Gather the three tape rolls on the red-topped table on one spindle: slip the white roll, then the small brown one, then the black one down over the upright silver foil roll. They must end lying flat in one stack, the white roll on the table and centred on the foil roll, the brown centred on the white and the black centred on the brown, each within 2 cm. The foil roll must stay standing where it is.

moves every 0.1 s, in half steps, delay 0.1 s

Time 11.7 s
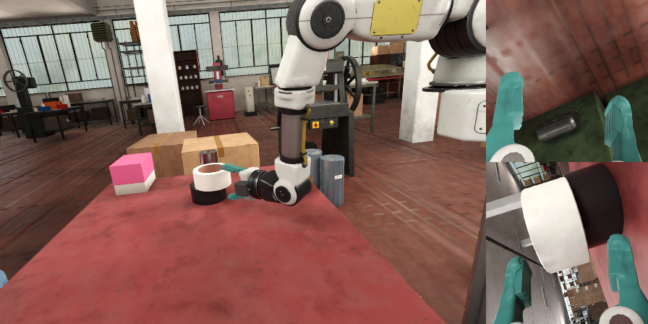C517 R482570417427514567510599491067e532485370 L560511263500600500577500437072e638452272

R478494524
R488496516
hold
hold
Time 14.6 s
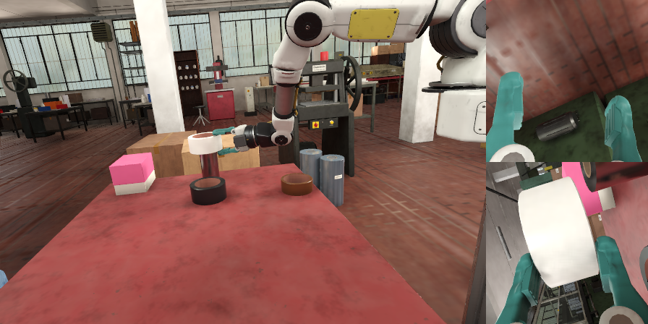C517 R474551455404514524514599496048e535481396 L560511263500600500577500437072e638452272

R501508564500480500500
R503506542502490502500
R502500520
hold
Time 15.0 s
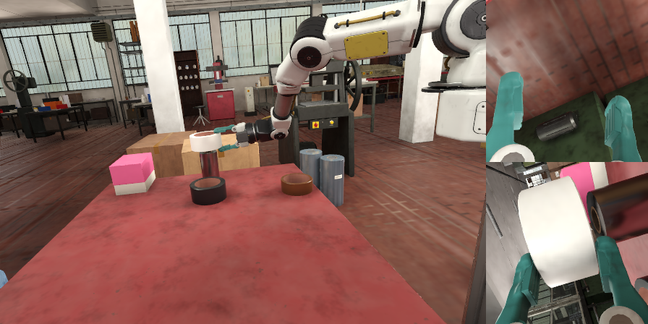C517 R473553470401514509514599499048e540491409 L560511263500600500577500437072e638452272

hold
hold
hold
R506504498
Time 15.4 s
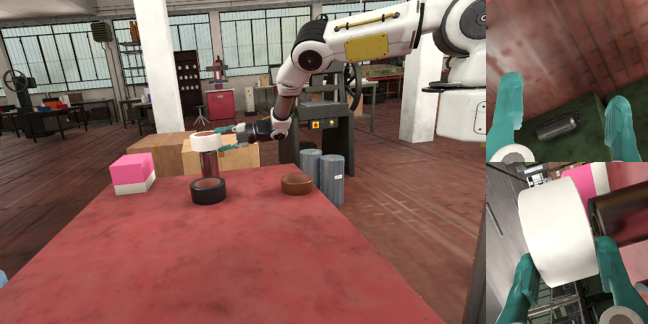C517 R473553470401514509514599499048e540492409 L560511263500600500577500437072e638452272

R508512496
R506520496
R504526498
R502534500
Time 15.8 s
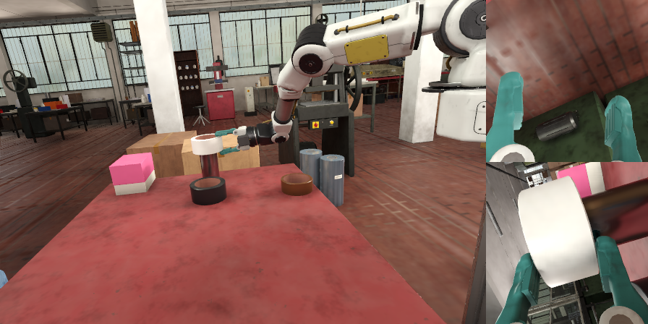C517 R474556470401514509514599499048e540494410 L560511263500600500577500437072e638452272

R504542500
R504552500500500500500
R504560498498500498500
R506560500498500496500
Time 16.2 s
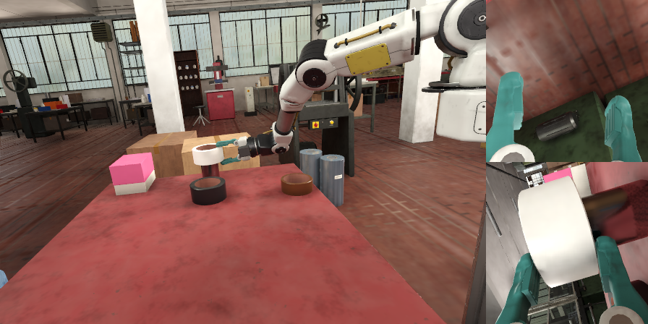C517 R473566470401514508514599499048e543502412 L560511263500600500577500437072e638452272

R506554500500500494500
R506538500500500494500
R504524500500502494515
R504510500500502498507
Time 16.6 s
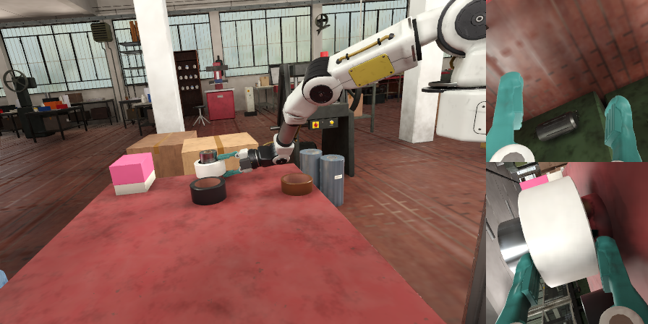C517 R474576470402518508518598498048e546511414 L560511263500600500577500437072e638452272

R502502498500500500500
hold
R506502500
R508500500
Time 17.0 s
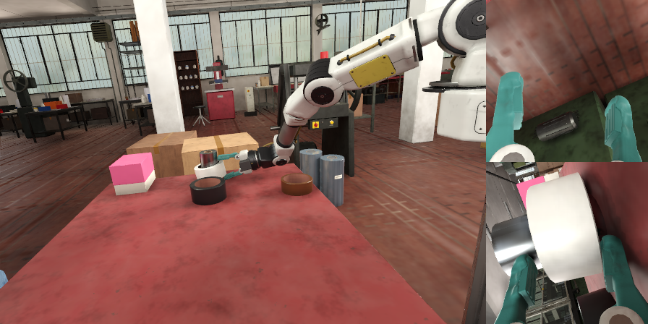C517 R474577470402519509519598498055e547512414 L560511263500600500577500437072e638452272

R512498500
R518498498
R524498498
R530496499
